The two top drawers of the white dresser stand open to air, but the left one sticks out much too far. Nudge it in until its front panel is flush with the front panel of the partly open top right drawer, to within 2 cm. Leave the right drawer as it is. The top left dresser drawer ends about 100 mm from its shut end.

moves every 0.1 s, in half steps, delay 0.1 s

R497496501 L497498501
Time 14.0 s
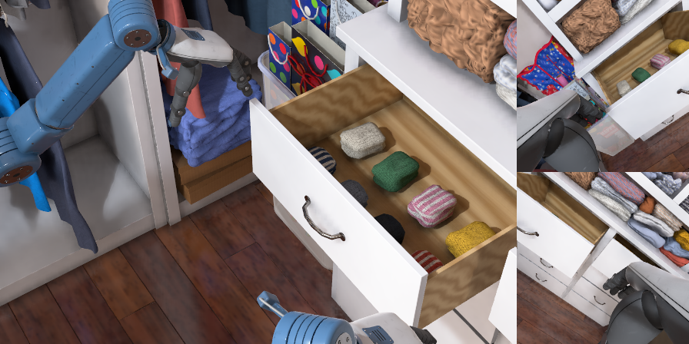C548 R532794409500600500583500556137t521485675i530648677m506649678r482650673l460647646e463756292 L465791562500600500417500444136t521515675i530352677m506351678r482350673l460353646e360808545

Lt510495502i500495498m500499500
Lt552463501i502479490m500487498r500495499l500499499
Lt582420481i505460476m500467494r498483494l496494496
Lt571385452i507452465m500451483r495459479l491486490
Lt514378433i506466473m501450471r494454471l485474478
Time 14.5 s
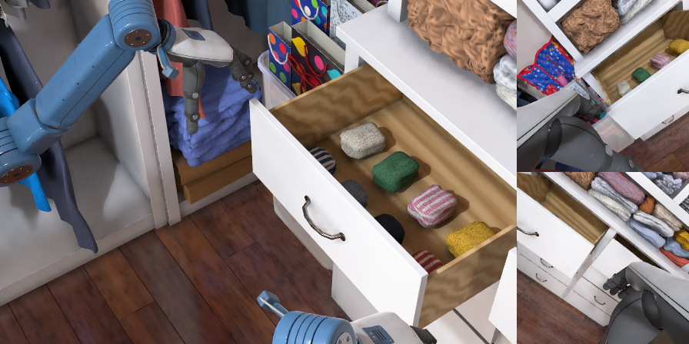C548 R532793409500600500583500556137t521485675i530648677m506649678r482650673l460647646e463756292 L465791562500600500417500444133t556496678i531342673m506343677r482347672l460354646e360808545

Lt474413448i503483484m501474482r496472481l487476479
Lt472459476i502492492m500485487r498486487l492486486
Lt486490495i499497497r499493493
Lt497512510i491529522m499532520r499510508l499501500
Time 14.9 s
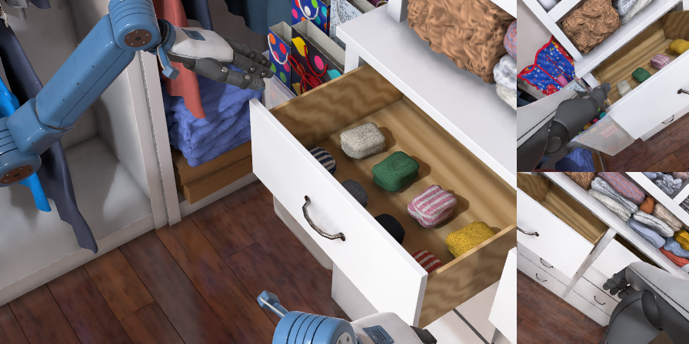C548 R532793409500600500583500556137t521485675i530648677m506649678r482650673l460647646e463756292 L465791562500600500417500444042t590360610i537305647m506290652r476301645l446331628e360808545

Lt490531517i486580538m499601526r502569530l503533519
Lt476551515i489614529m502641479r508630503l515590511
Lt458561499i496590509m503610438r510624446l522608469
Lt461550493m504549440r507571425l517575442
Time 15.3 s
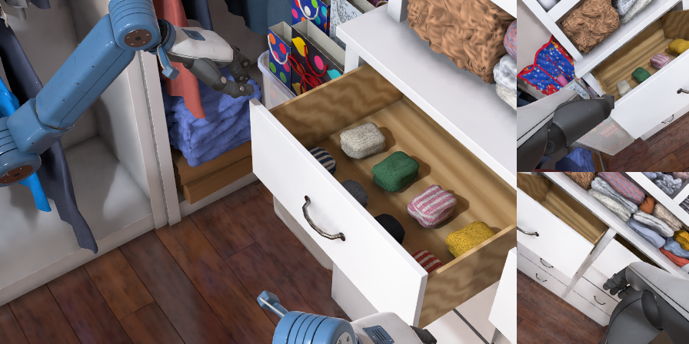C548 R532793409500600500583500556137t521485675i530648677m506649678r482650673l460647646e463756292 L465791562500600500417499444000t576377623i525356678m505358678r477342668l447350642e360808545

Lt474531494l510524448
Lt488513495i501504499l504501478
Lt495502495i501504499m500500493r500500496l501499492
L498498499501500498500t498500497i500503499
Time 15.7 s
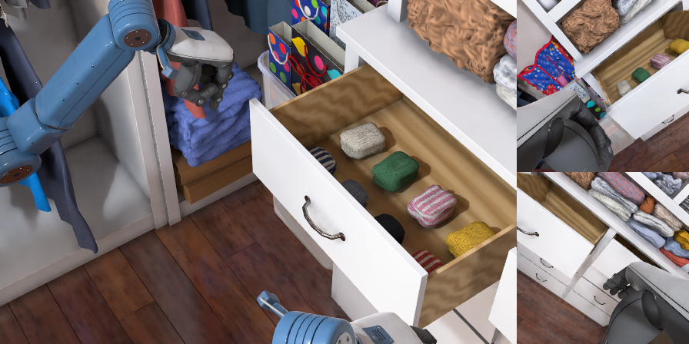C548 R532793409500600500583500556137t521485675i530648677m506649678r482650673l460647646e463756292 L465791562500600500417500444000t533437619i524429678m509438612r486443596l468445587e360808545

L497498497t498500497
L499502493502500495500
L501504492506500492500
L506506487507500488500
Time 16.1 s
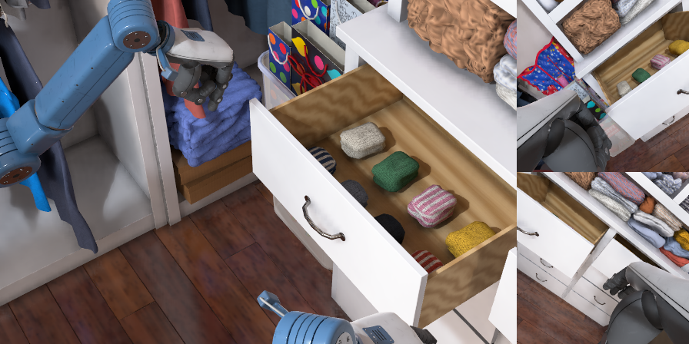C548 R532793409500600500583500556137t521485675i530648677m506649678r482650673l460647646e463756292 L465791562501600500417501444000t531437615i524432677m508438606r485443594l468445585e359809545

L507506484508500486500
L509512480510500482500t500500499
L510514476513500480500
L511518474515500476500
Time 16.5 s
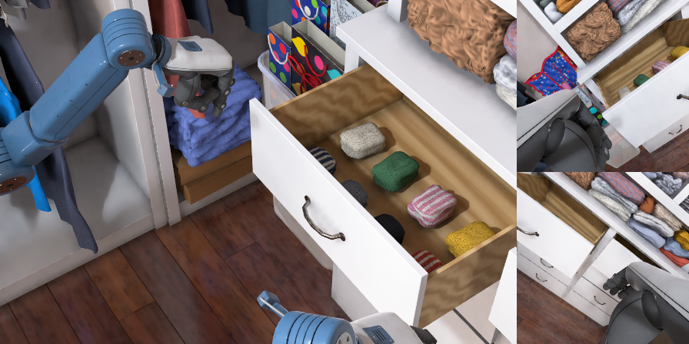C548 R532793409500600500583500556137t521485675i530648677m506649678r482650673l460647646e463756292 L468793559510599507418512444000t530437614i524432677m508438606r485443594l468445585e356814543

L514518473517500475500
L515520471518500473500
L518520469520500469500
L520526465519500467500
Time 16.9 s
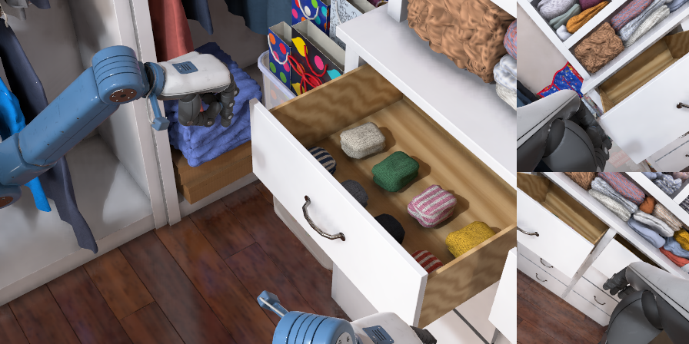C548 R532793409500600500583500556137t521485675i530648677m506649678r482650673l460647646e463756292 L472797554526595518421532447000t530437614i524432677m508438606r485443594l468445585e348822538

L520526463519500467500
L520528463521500466500
L520528465521500466500
L520530465521500466500
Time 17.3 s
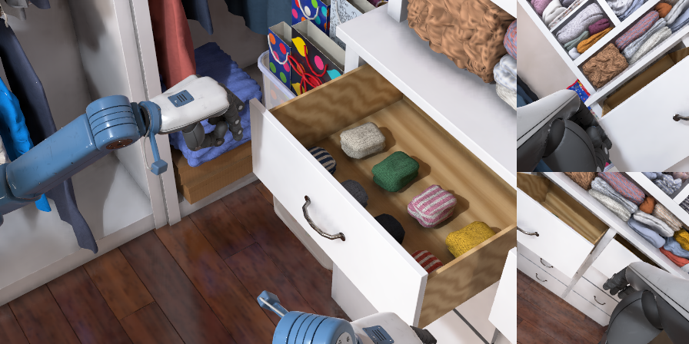C548 R532793409500600500583500556137t521485675i530648677m506649678r482650673l460647646e463756292 L477801548545584531431555453000t530437614i524432677m508438606r485443594l468445585e339832530

L522528464522502464500
L521528466521500466500e461542435
L521528466521500466500e466534442
L521526468521500468500e473524456
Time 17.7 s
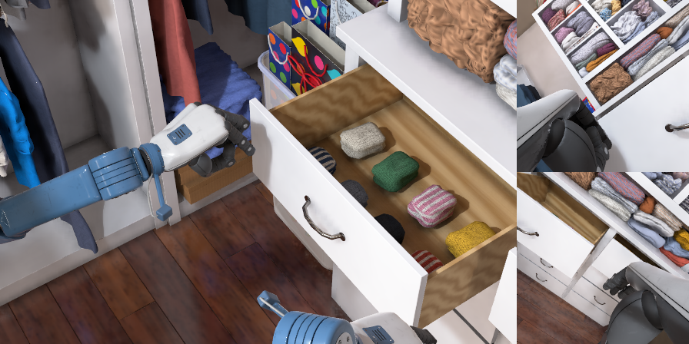C548 R532793409500600500583500556137t521485675i530648677m506649678r482650673l460647646e463756292 L483806541562566542445575463000t530437614i524432677m508438606r485443594l468445585e330841518

L518528469520500469500e481518468
L517524470518500473500e490512478
L518522473516502474500e498506490
L516516479514502478500e504498500
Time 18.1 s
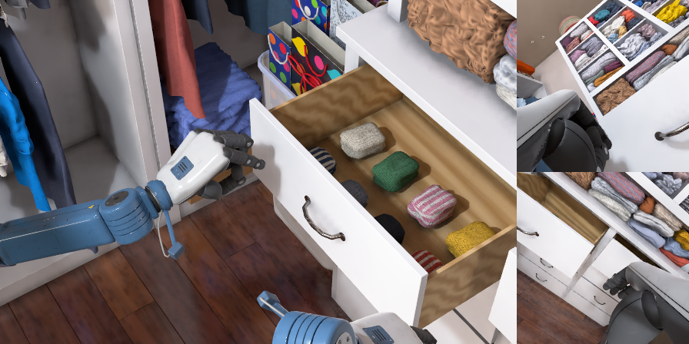C548 R532794409500600500583500556137t521485675i530648677m506649678r482650673l460647646e463757292 L488810535573547550461588474000t530437614i524432677m508438606r485443594l468445585e326845511

L512516481512502481500e507496505
L510512487510500482500e510496502
R496498500 L509512489508500486500
L506508492507500490500
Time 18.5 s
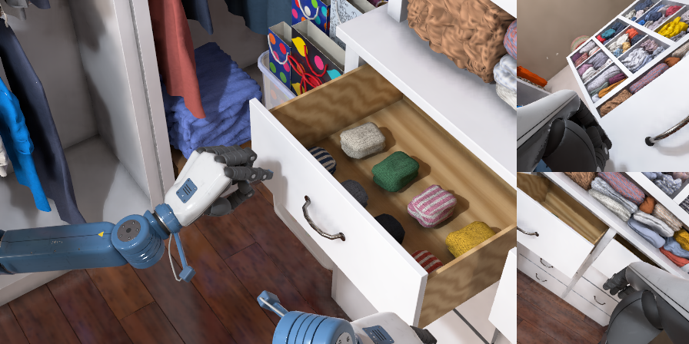C548 R532793409500600500583500556137t521485675i530648677m506649678r482650673l460647646e463756292 L491812531578533553472594482000t530437614i524432677m508438606r485443594l468445585e326845511

L502504495
L499500497
hold
hold
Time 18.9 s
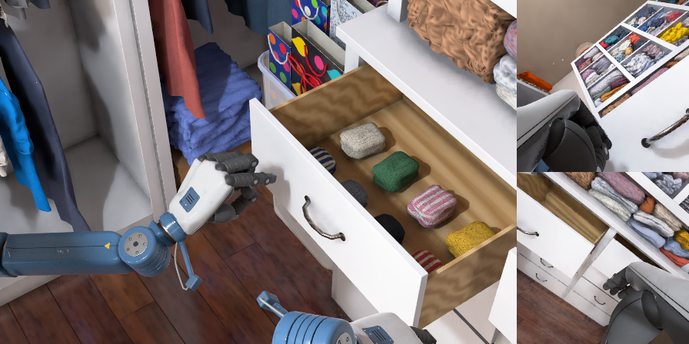C548 R532794409500600500583500556137t521485675i530648677m506649678r482650673l460647646e463756292 L492814530580526554478596485000t530437614i524432677m508438606r485443594l468445585e327845511

L497498501501500498500
hold
hold
L499498502
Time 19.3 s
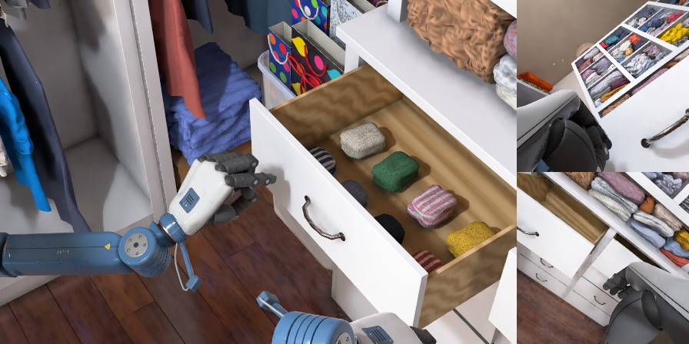C548 R532794409500600500583500556137t521485675i530648677m506649678r482650673l460647646e463756292 L492814530580526554479597486000t530437614i524432677m508438606r485443594l468445585e327845511

L503498503
L507498505
L508498508
L506496507
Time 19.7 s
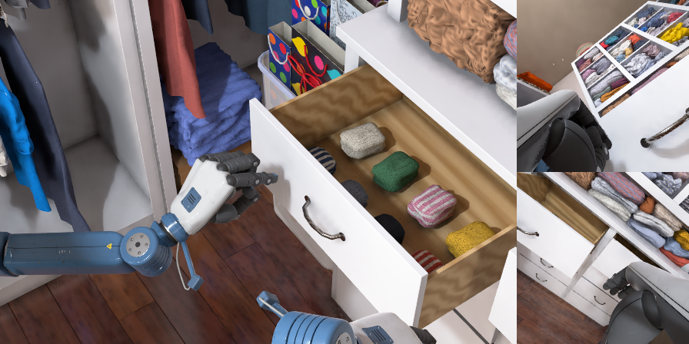C548 R532794409500600500583500556137t521485675i530648677m506649678r482650673l460647646e463756292 L493814530580526554479597486000t530437614i524432677m508438606r485443594l468445585e328845511

L506496507
L506496507
L508498508
L508498508
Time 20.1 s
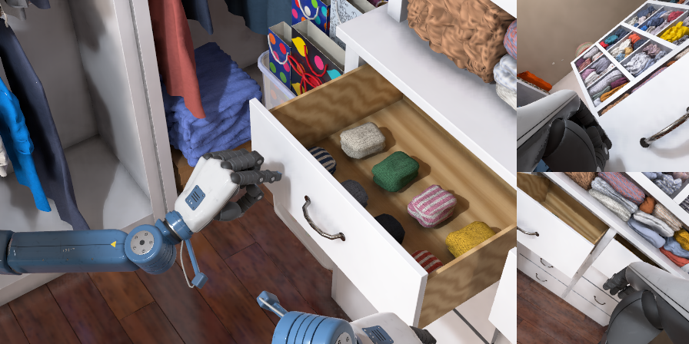C548 R532794409500600500583500556137t521485675i530648677m506649678r482650673l460647646e463756292 L495814532580526554479597486000t530437614i524432677m508438606r485443594l468445585e329844512

L508498508
L508498508
L508498508
L508498508
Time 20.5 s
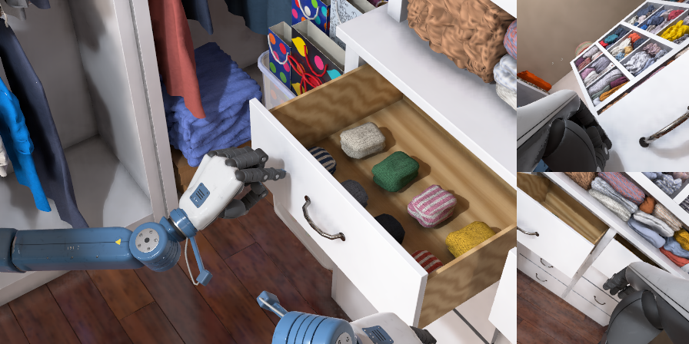C548 R532794409500600500583500556137t521485675i530648677m506649678r482650673l460647646e463756292 L497814533580526554479597486000t530437614i524432677m508438606r485443594l468445585e331843512

L509496508
L509496508
L509496508i500501500
L508498508
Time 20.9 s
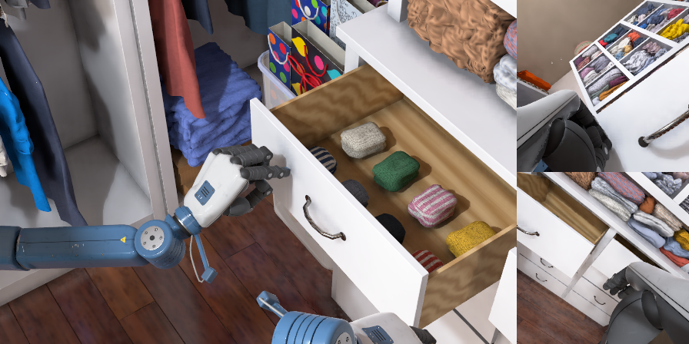C548 R532794409500600500583500556137t521485675i530648677m506649678r482650673l460647646e463756292 L500814535580526554479597486000t530437614i525433677m508438606r485443594l468445585e333843513

L508498506i500499500
L508498506
L508496506
L508496506i499497501
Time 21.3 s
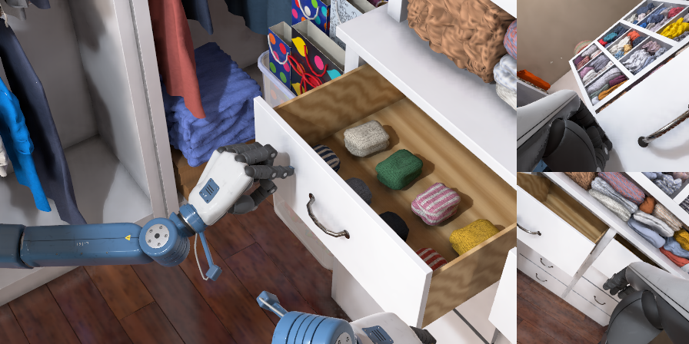C548 R532794409500600500583500556137t521485675i530648677m506649678r482650673l460647646e463756292 L502814536580526554479597486000t530437614i525435676m508438606r485443594l468445585e335842513

L508496508i499496501
L508496508
L508498508i499495502
L508498508
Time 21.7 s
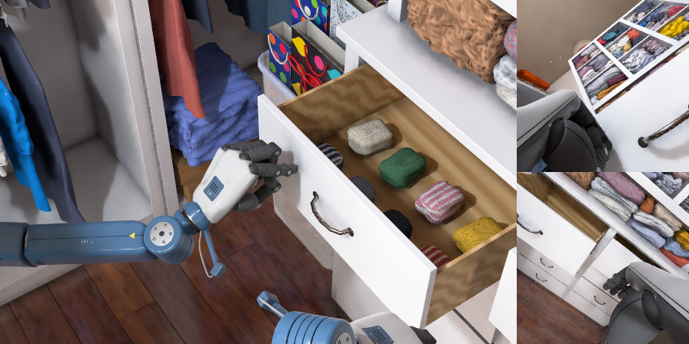C548 R532794409500600500583500556137t521485675i530648677m506649678r482650673l460647646e463756292 L504814537580526554479597486000t530438614i525435676m508438606r485443594l468445585e337841514

L508498508
L509498508i499495502
L509498508
L508496508
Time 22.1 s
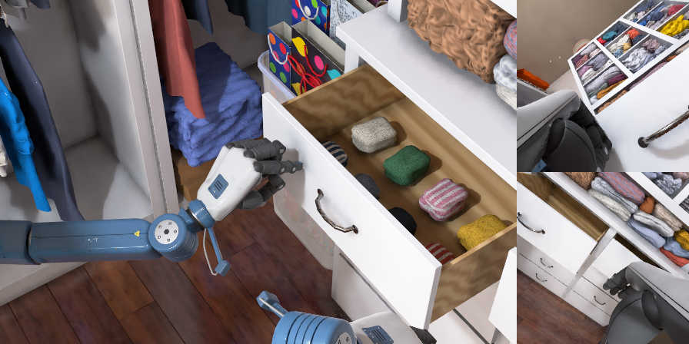C548 R532794409500600500583500556137t521485675i530648677m506649678r482650673l460647646e463756292 L505814538580526554479597486000t530437614i525433677m508438606r485443594l468445585e339840514

L508496508i499497501
L508496508i499496501
L509498508i499497501
L509498508i500501500
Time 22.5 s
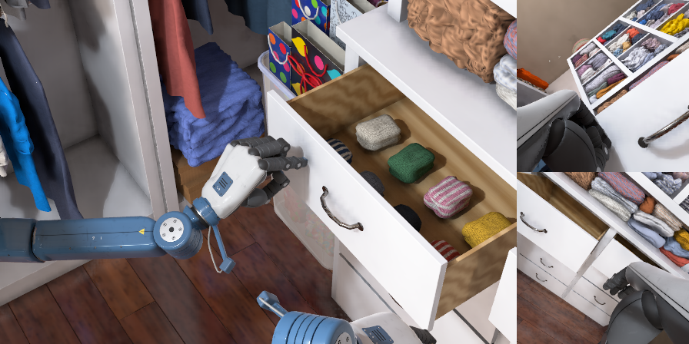C548 R532794409500600500583500556137t521485675i530648677m506649678r482650673l460647646e463756292 L508814540580526554479597486000t530437614i524430678m508438606r485443594l468445585e341839515

L508500508i500501500
L508498508i500503499
L508496508
L508494508i500501500
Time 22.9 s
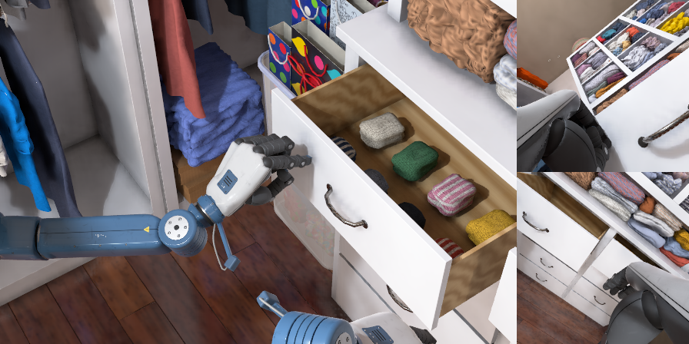C548 R532794409500600500583500556137t521485675i530648677m506649678r482650673l460647646e463756292 L510814542580526554479597486000t530437614i524431677m508438606r485443594l468445585e343838515

L508496508
L508498508
L508500508
L508498508
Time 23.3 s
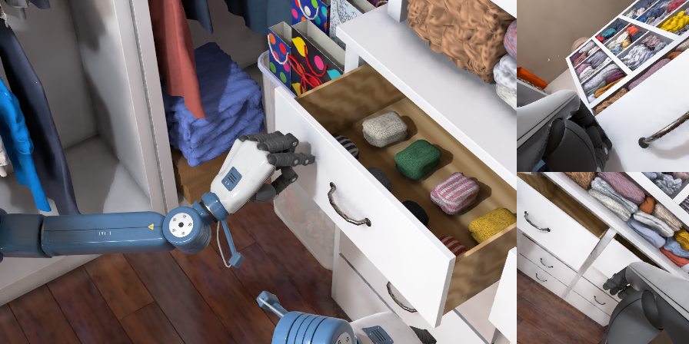C548 R532794409500600500583500556137t521485675i530648677m506649678r482650673l460647646e463756292 L512814543580526554479597486000t530437614i525433677m508438606r485443594l468445585e345837516

L508498508
L508496508i500501500
L508496508
L508496508i500499500
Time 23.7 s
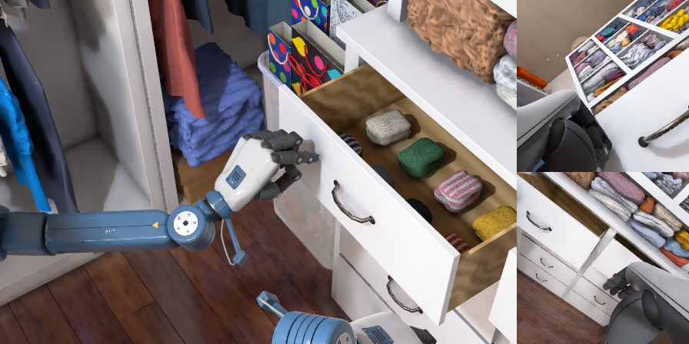C548 R532794409500600500583500556137t521485675i530648677m506649678r482650673l460647646e463756292 L514814544580526554479597486000t530437614i525433677m508438606r485443594l468445585e347836516

L508498506
L508498506i499496501
L508498506
L509498508
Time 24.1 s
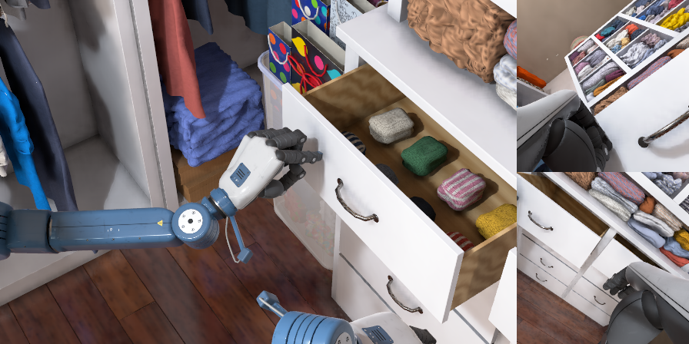C548 R532794409500600500583500556137t521485675i530648677m506649678r482650673l460647646e463756292 L516814546580526554479597486000t530438614i525435676m508438606r485443594l468445585e349835517

L509498508i499495502
L508496508
L508496508i499495502
L508496508i499495501
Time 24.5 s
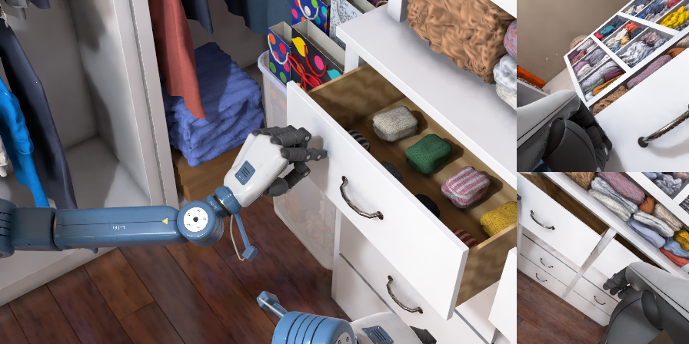C548 R532794409500600500583500556137t521485675i530648677m506649678r482650673l460647646e463756292 L518814547580526554479597486000t530438614i525434676m508438606r485443594l468445585e351834517

L508498508i499496501
L508498508i499496501
L508496508i499493502
L509496508i499494502
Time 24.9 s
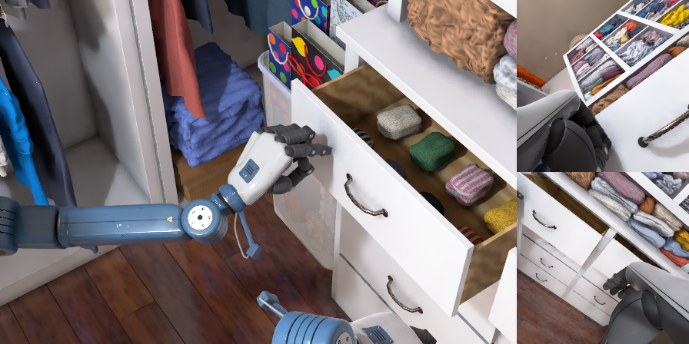C548 R532794409500600500583500556137t521485675i530648677m506649678r482650673l460647646e463756292 L520814548580526554479597486000t530437614i524430677m508438606r485443594l468445585e353833518

L509496508i499494502
L508496506i499496501
L508498506i500502500
L508498506i501505499
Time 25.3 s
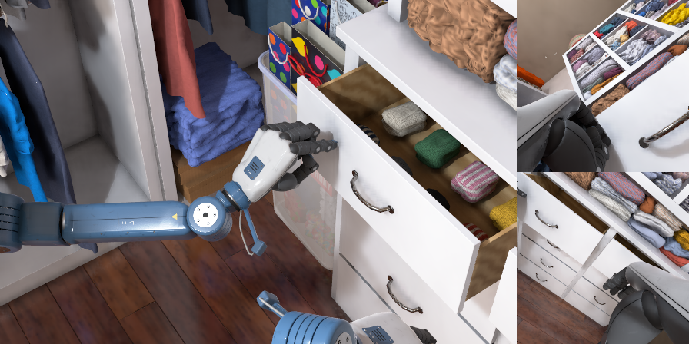C548 R532794409500600500583500556137t521485675i530648677m506649678r482650673l460647646e463756292 L523814550580526554479597486000t530437614i523424679m508438606r485443594l468445585e355831518

L508498508i501505498
L508498508
L508498508i501504499
L508498508i500504499
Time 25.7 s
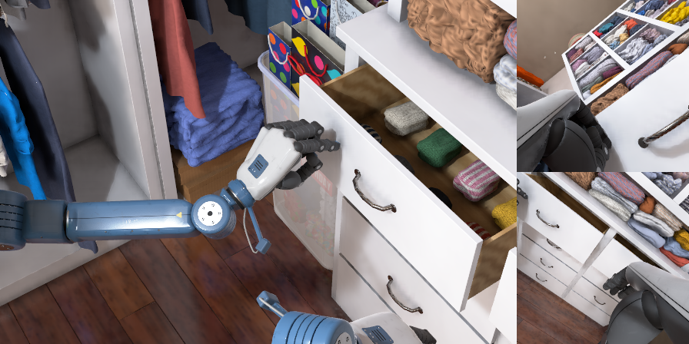C548 R532794409500600500583500556137t521485675i530648677m506649678r482650673l460647646e463756292 L525814551580526554479597486000t530437614i524431677m508438606r485443594l468445585e357830519

L507498505i501505499
L505498504i500502499
L503498503
hold
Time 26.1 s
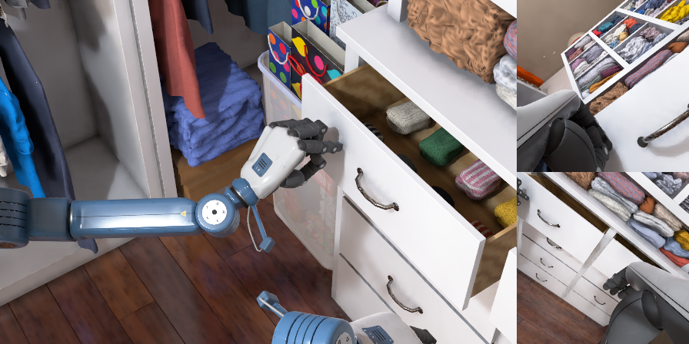C548 R532794409500600500583500556137t521485675i530648677m506649678r482650673l460647646e463756292 L526814552580526554479597486000t530437614i525436676m508438606r485443594l468445585e358829519

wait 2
Li500498501
hold
L496494500i499497501
L495494502i499496501
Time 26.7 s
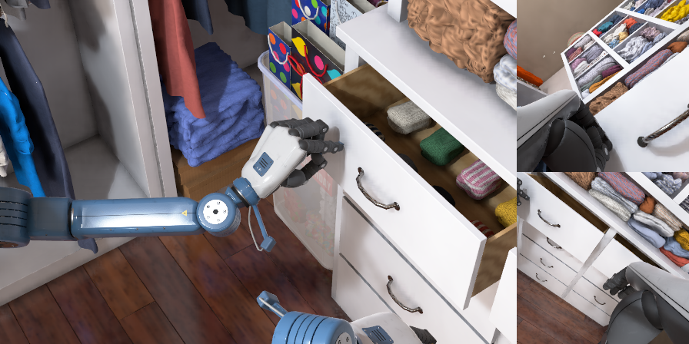C548 R532794409500600500583500556137t521485675i530648677m506649678r482650673l460647646e463756292 L527814553580526554479597486000t530438614i525435676m508438606r485443594l468445585e359828519

L495494502i499496501
Li500497501
hold
hold
Li499498501
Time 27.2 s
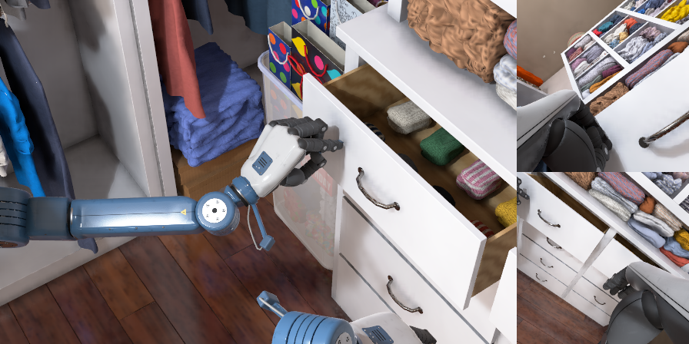C548 R532794409500600500583500556137t521485675i530648677m506649678r482650673l460647646e463756292 L526814553580526554479597486000t530437614i525434676m508438606r485443594l468445585e358829519

L502496501
L505496504
L508496508
L508498508
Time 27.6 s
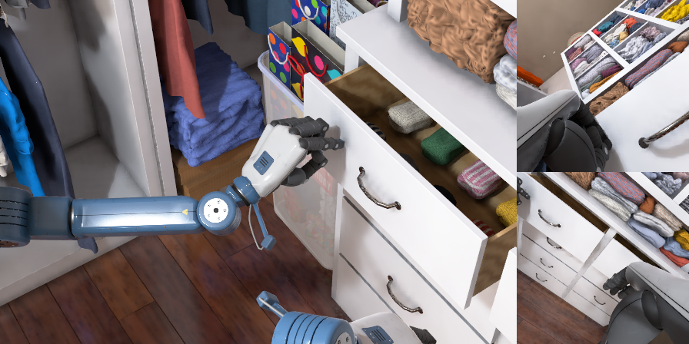C548 R532794409500600500583500556137t521485675i530648677m506649678r482650673l460647646e463756292 L527813553580526554479597486000t530437614i525433676m508438606r485443594l468445585e359828519

L508498508
L508498508
L508496508
L508496508
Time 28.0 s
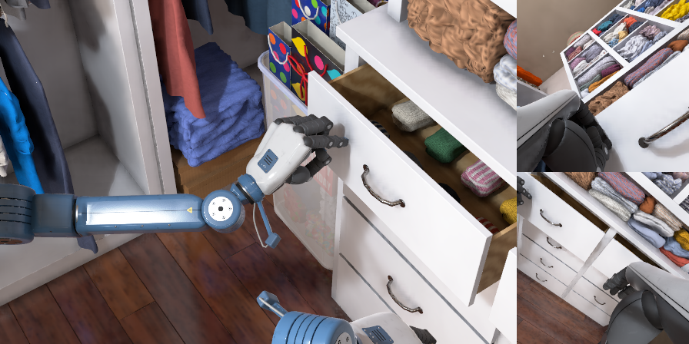C548 R532794409500600500583500556137t521485675i530648677m506649678r482650673l460647646e463756292 L529814555580526554479597486000t530437614i524432677m508438606r485443594l468445585e361827520

L506496507
L506498507
L504498506
L504498506
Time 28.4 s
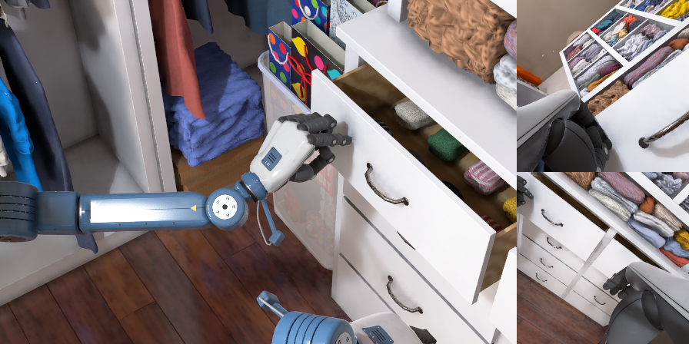C548 R532794409500600500583500556137t521485675i530648677m506649678r482650673l460647646e463756292 L531813556580526554479597486000t530437614i524433677m508438606r485443594l468445585e363825520

hold
L500496504
L499496502
hold
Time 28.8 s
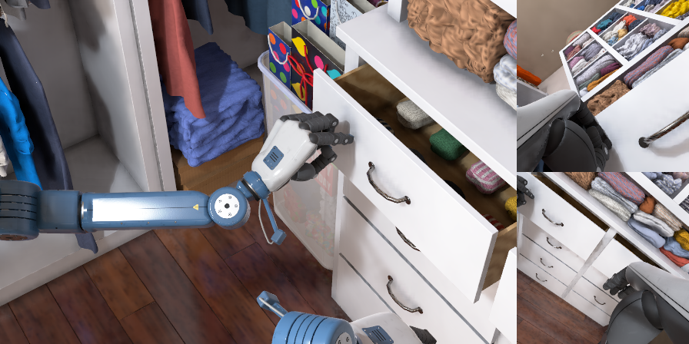C548 R532794409500600500583500556137t521485675i530648677m506649678r482650673l460647646e463756292 L532813557580526554479597486000t530437614i524433677m508438606r485443594l468445585e364824521

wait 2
L491496496
L484496491
L472498484
L462498477
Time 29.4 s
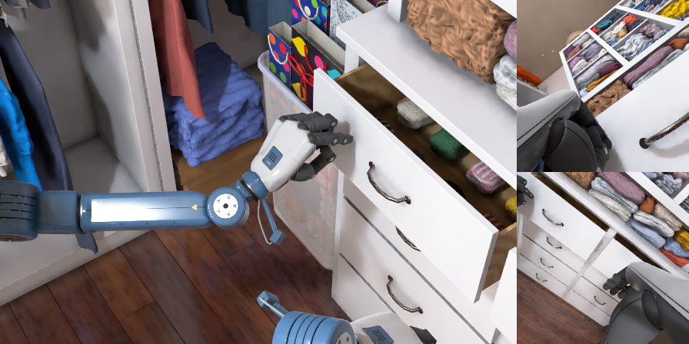C548 R532794409500600500583500556137t521485675i530648677m506649678r482650673l460647646e463756292 L531813556580526554478597486000t530437614i524432677m508438606r485443594l468445585e363825520

L450498469
L443498464
L435500459
L430498456
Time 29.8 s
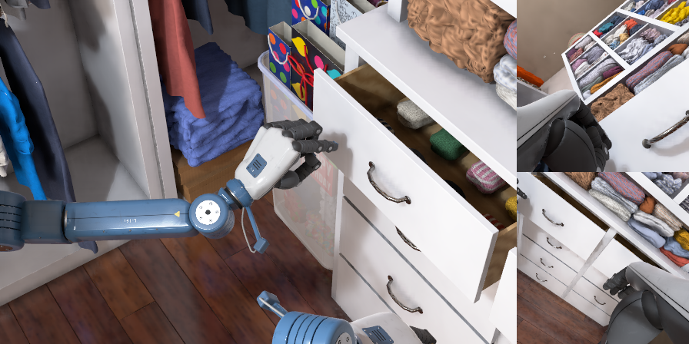C548 R532794409500600500583500556137t521485675i530648677m506649678r482650673l460647646e463756292 L522813550580526554478596485000t530437614i524432677m508438606r485443594l468445585e354831518

L426498455
L428496455
L432498455e448522495
L437498459e452516505
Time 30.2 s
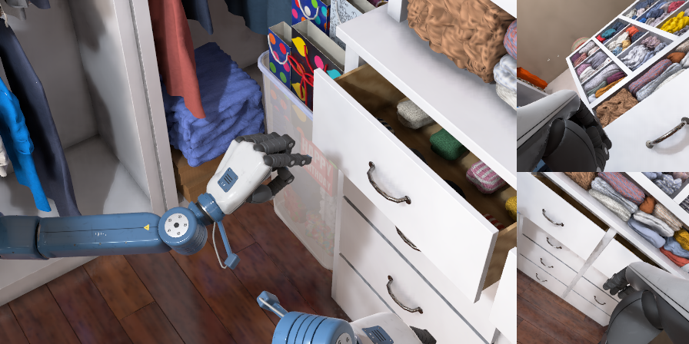C548 R532794409500600500583500556137t521485675i530648677m506649678r482650673l460647646e463756292 L508813541580526554478596485000t530437614i524432677m508438606r485443594l468445585e341839515

L445498465e459512504
L455500474
L467498481
L477498488
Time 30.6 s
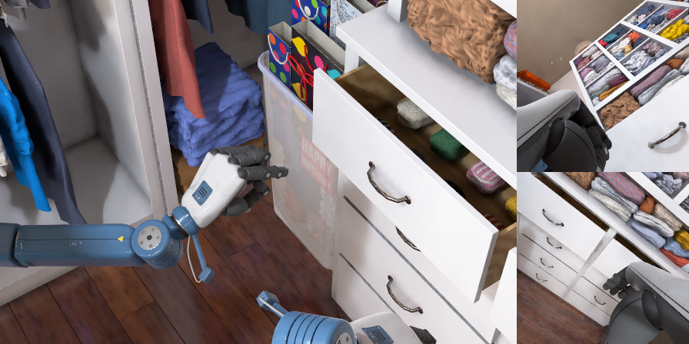C548 R532793409500600500583500556137t521485675i530648677m506649678r482650673l460647646e463756292 L497813533580526554478597485000t530437614i524432677m508438606r485443594l468445585e332842515

hold
hold
L497498501
hold
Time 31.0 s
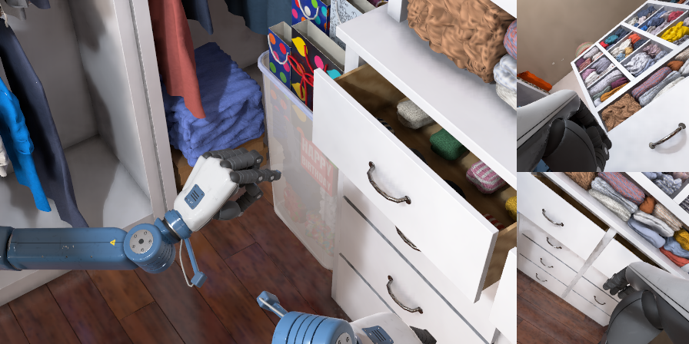C548 R532794409500600500583500556137t521485675i530648677m506649678r482650673l460647646e463756292 L495813532580526554478597486000t530437614i524432677m508438606r485443594l468445585e329843514

hold
Lt500500503i500496501
Lt498503525i499476505m500499515r500502506l500501502
Lt495526554i500456506m498486544r499497537l501504520
Lt493558558i504433500m497445566r498469568l498486554
